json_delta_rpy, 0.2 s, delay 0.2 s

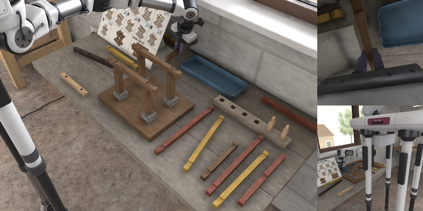R 892 -57 88, 1 20 -98, 0 -98 -20, 17. Base. Camera 15 -839 925, 48 51 -72, 72 -70 -1

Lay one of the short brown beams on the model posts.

{"arm": {"position": {"x": -20.8, "y": -4.5, "z": 38.9}, "rotation": {"roll": -1.5, "pitch": 0.0, "yaw": 0.0}, "grip": 0.00}}
